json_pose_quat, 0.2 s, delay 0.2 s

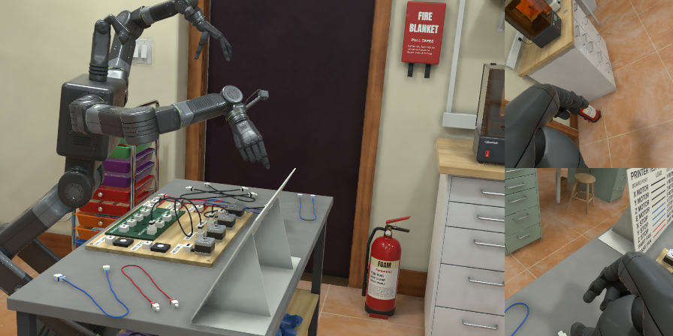R 593 -399 1024, 46 4 -89, 13 -99 3, 14, tips 15 26 124, 16 66 125, 7 43 74, -10 40 66, -22 39 59. L 405 266 1262, 0 0 -100, -100 0 0, 96, tips 15 12 123, 21 -106 124, 4 -106 125, -13 -107 122, -28 -104 102. Base. Camera 488 -2303 1498, 3 97 -25, 100 -2 5
{"right": {"position": [0.593, -0.399, 1.024], "rotation": [0.002, -0.970, -0.066, -0.235], "gripper": 0.014, "thumb": [0.015, 0.026, 0.124], "index": [0.016, 0.066, 0.125], "middle": [0.007, 0.043, 0.074], "ring": [-0.010, 0.040, 0.066], "little": [-0.022, 0.039, 0.059]}, "left": {"position": [0.405, 0.266, 1.262], "rotation": [0.000, 0.707, -0.707, 0.001], "gripper": 0.096, "thumb": [0.015, 0.012, 0.123], "index": [0.021, -0.106, 0.124], "middle": [0.004, -0.106, 0.125], "ring": [-0.013, -0.107, 0.122], "little": [-0.028, -0.104, 0.102]}, "base": [0.000, 0.000, 0.000]}

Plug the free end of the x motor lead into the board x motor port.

{"right": {"position": [0.594, -0.373, 0.991], "rotation": [0.114, -0.944, 0.211, -0.227], "gripper": 0.016, "thumb": [0.015, 0.024, 0.124], "index": [0.015, 0.068, 0.125], "middle": [0.007, 0.043, 0.073], "ring": [-0.010, 0.041, 0.065], "little": [-0.021, 0.039, 0.060]}, "left": {"position": [0.405, 0.267, 1.261]}}
